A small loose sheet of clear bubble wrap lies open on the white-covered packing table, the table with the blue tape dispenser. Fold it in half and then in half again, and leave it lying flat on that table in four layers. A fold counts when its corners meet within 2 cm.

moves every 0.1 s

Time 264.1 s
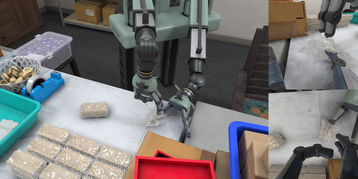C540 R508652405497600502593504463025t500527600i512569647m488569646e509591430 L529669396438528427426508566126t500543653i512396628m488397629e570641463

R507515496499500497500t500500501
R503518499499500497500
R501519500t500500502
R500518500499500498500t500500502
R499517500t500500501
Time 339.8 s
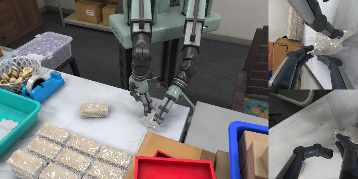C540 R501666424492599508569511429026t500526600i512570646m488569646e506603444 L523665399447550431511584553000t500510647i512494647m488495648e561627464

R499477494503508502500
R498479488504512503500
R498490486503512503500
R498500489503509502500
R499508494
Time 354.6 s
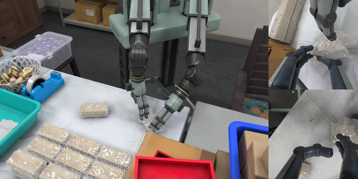C540 R501666420497600505545506411026t500527603i512571646m488571646e504602442 L518668393438564455508562578000t500508646i512493647m488495648e561623444

R498510503t500500499
R498509502
R498508502t500499499
hold
hold
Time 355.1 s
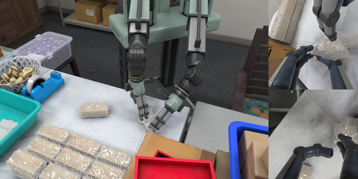C540 R500667421498600503545504411030t500527602i512574645m488574645e503603444 L518668393438564455508562578000t500508646i512493647m488495648e561623443

Rt500500499
hold
L501502500500500500500
L501498500499500501500
L502495500499500502500
L502492500499500502500
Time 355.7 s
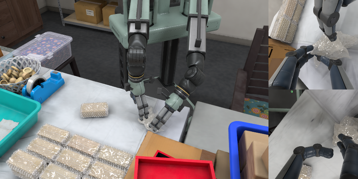C540 R500667421499600503545503411030t500527601i512574644m488574645e503603444 L519667393437563455507563577000t500508646i512493647m488495648e562623444

L502490501500498504500
L503491502503495506500
L504493503506493509500
L505494503508491510500
L505495503509490511500
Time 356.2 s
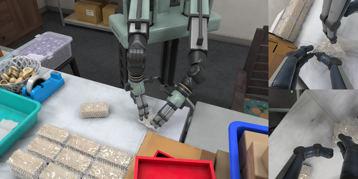C540 R500667421499600503545503411030t500527601i512574645m488574645e503603444 L520664394435559453495558581000t500508646i512493647m488495648e564622446

L504496503510490511500
L503497502510490510500
L502498501511490509500
L501499501511490508500
L500499500512490508500
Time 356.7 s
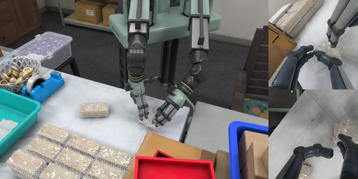C540 R500667421499600503545503411030t500527601i512574645m488574645e503603444 L521663395434558452476544587000t500508646i512493647m488495649e566622448

L500499500511490508500
L500500500512490508500
L500500500511490508500
L500500500512490509500
L500500500511490509500
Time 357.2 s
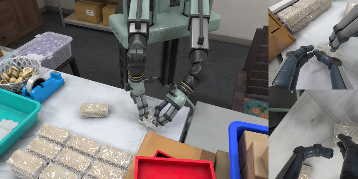C540 R500667421499600503545503411030t500527601i512574645m488574645e503603444 L521663395433558452460526588000t500508646i512493647m488495649e565622448

L500500500512490508500
L500500500510492507500
hold
L500499500
hold
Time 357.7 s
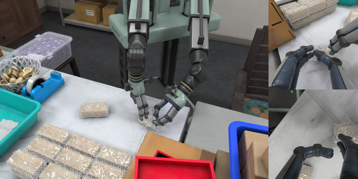C540 R500667421499600503545503411030t500527601i512574645m488574645e503603444 L520663395433557453451514586000t500508646i512493647m488495649e566622448

hold
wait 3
L500500499504496503500
L501500499507493505500
L501501500510491507500
L501501500511490508500
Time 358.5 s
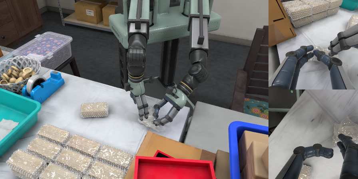C540 R500667421499600503545503411030t500527601i512574644m488574645e503603444 L521663395433557452445505583000t500508646i512493647m488495649e566622448

L501500500512489509500
L500500499512489509500
L500500499512489509500
L500500499512489509500
L501500500512489509500
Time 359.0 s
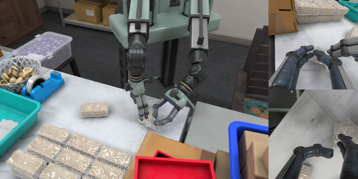C540 R500667421499600503545503411030t500527601i512574644m488574645e503603444 L520663396434557452434485573000t500508646i512493647m488495649e565622449

L501500500512490509500
L500501500512490509500
L500501500513490508500
L500501500513489508500
L500500500512489509500
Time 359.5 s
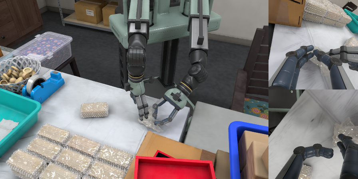C540 R500667421499600503545503411030t500527601i512574644m488574645e503603444 L520664396434558452427465559000t500508646i512493647m488495649e565623449

L500500500512489509500
L500500501512490509500
L500500501512490509500
L500500500511490508500
L500500500508492506500
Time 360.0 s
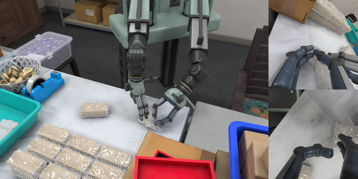C540 R500667421499600503545503411030t500527601i512574644m488574645e503603444 L520664396434557452425448541000t500508646i512494647m488495649e565623449

hold
hold
hold
L500500499501500500500
hold
hold
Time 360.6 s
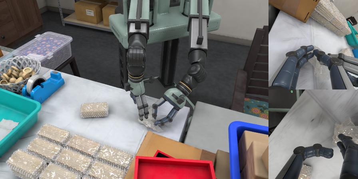C540 R500667421499600503545503411030t500527601i512574644m488574645e503603444 L520664396434558452425446538000t500508646i512494647m488495649e565623449

hold
L501499499496504497500
L501498499491508494500
L502498498488511492500
L501498498486512491500
